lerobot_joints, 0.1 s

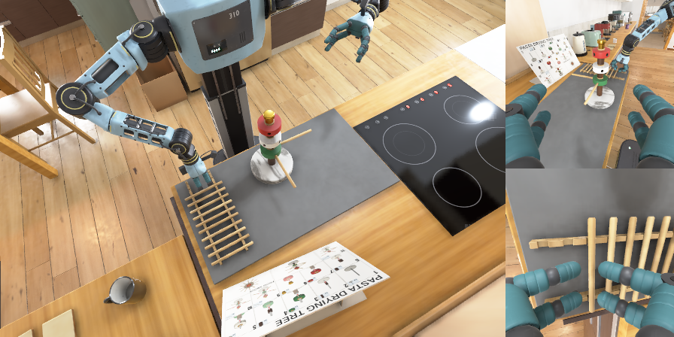R joints 77 74 -113 124 50 -55 64, 389 -282 59, 26 1 -97, 97 1 26, 16, tips 19 -16 109, 19 16 109, -19 16 109, -19 -16 109. L joints 113 130 -110 122 -31 73 -172, 320 331 347, 41 -87 -27, -91 -42 -4, 100, tips 19 58 131, 19 -58 131, -19 -58 131, -19 58 131. Torso joints 864. Base. Camera 886 -229 939, -46 14 -88, 44 89 -9
{"right_j1.pos": 76.8, "right_j2.pos": 74.2, "right_j3.pos": -113.2, "right_j4.pos": 124.2, "right_j5.pos": 49.9, "right_j6.pos": -55.4, "right_j7.pos": 63.6, "right_grip.pos": 14, "right_thumb_x.pos": 18.6, "right_thumb_y.pos": -15.8, "right_thumb_z.pos": 109.1, "right_index_x.pos": 18.6, "right_index_y.pos": 16.1, "right_index_z.pos": 108.9, "right_middle_x.pos": -18.6, "right_middle_y.pos": 15.9, "right_middle_z.pos": 108.9, "right_ring_x.pos": -18.6, "right_ring_y.pos": -15.9, "right_ring_z.pos": 109.0, "left_j1.pos": 112.5, "left_j2.pos": 130.1, "left_j3.pos": -110.1, "left_j4.pos": 122.0, "left_j5.pos": -31.4, "left_j6.pos": 73.1, "left_j7.pos": -171.5, "left_grip.pos": 89, "left_thumb_x.pos": 18.9, "left_thumb_y.pos": 57.9, "left_thumb_z.pos": 131.1, "left_index_x.pos": 18.6, "left_index_y.pos": -57.9, "left_index_z.pos": 131.3, "left_middle_x.pos": -18.6, "left_middle_y.pos": -57.9, "left_middle_z.pos": 131.3, "left_ring_x.pos": -18.6, "left_ring_y.pos": 57.5, "left_ring_z.pos": 131.2, "t1.pos": 864.5, "forward.pos": 0.0, "left.pos": 0.0, "turn_left.pos": 0.0}

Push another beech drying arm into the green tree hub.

{"right_j1.pos": 76.3, "right_j2.pos": 74.2, "right_j3.pos": -113.3, "right_j4.pos": 122.9, "right_j5.pos": 49.4, "right_j6.pos": -54.5, "right_j7.pos": 63.1, "right_grip.pos": 14, "right_thumb_x.pos": 18.6, "right_thumb_y.pos": -16.1, "right_thumb_z.pos": 108.6, "right_index_x.pos": 18.6, "right_index_y.pos": 15.5, "right_index_z.pos": 108.4, "right_middle_x.pos": -18.6, "right_middle_y.pos": 15.3, "right_middle_z.pos": 108.4, "right_ring_x.pos": -18.6, "right_ring_y.pos": -15.3, "right_ring_z.pos": 108.5, "left_j1.pos": 112.5, "left_j2.pos": 130.1, "left_j3.pos": -110.1, "left_j4.pos": 122.0, "left_j5.pos": -31.4, "left_j6.pos": 73.2, "left_j7.pos": -171.5, "left_grip.pos": 89, "left_thumb_x.pos": 18.8, "left_thumb_y.pos": 58.0, "left_thumb_z.pos": 131.1, "left_index_x.pos": 18.6, "left_index_y.pos": -58.2, "left_index_z.pos": 131.2, "left_middle_x.pos": -18.6, "left_middle_y.pos": -58.2, "left_middle_z.pos": 131.2, "left_ring_x.pos": -18.6, "left_ring_y.pos": 57.8, "left_ring_z.pos": 131.1, "t1.pos": 864.5, "forward.pos": -0.1, "left.pos": 0.1, "turn_left.pos": 0.0}
